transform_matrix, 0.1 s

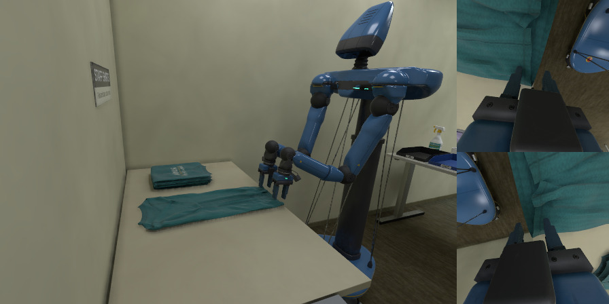R 513 -77 35, 12 0 -99, 99 0 12, 44. L 512 75 35, 12 0 -99, -99 0 -12, 44. Base. Camera 1145 1014 571, -33 -90 -27, -94 34 3
right matrix: 0.002 0.993 0.119 0.513 1.000 -0.002 0.001 -0.077 0.001 0.119 -0.993 0.035; gripper: 0.044
left matrix: 0.001 -0.993 0.118 0.512 -1.000 -0.001 -0.003 0.075 0.003 -0.118 -0.993 0.035; gripper: 0.044
base: 0.000 0.000 0.000

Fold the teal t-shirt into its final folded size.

right matrix: 0.002 0.993 0.122 0.512 1.000 -0.002 0.002 -0.077 0.002 0.122 -0.993 0.023
left matrix: 0.001 -0.993 0.120 0.512 -1.000 -0.002 -0.004 0.075 0.004 -0.120 -0.993 0.023
